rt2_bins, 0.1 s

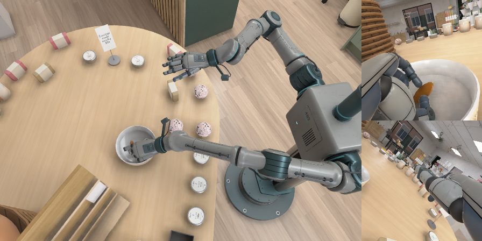R 584 -274 177, 49 -5 -87, 86 -8 50, 0, tips 65 96 80, 23 118 112, 4 93 116, -14 119 113, -35 108 94. L 813 -71 20, 46 -35 -82, -88 -30 -37, 2, tips 18 -31 105, 19 -62 105, 7 -33 74, -8 -29 67, -18 -31 59. Camera 680 315 1037, -7 -42 -90, -99 16 0

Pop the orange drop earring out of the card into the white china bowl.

0 128 128 128 128 128 128 255 128 128 128 128 128 128 128 128 128 128 128 128 128 128 128 128 128 128 128 128 128 240 128 130 128 128 126 128 128 128 128 128 128 128 129 128 128
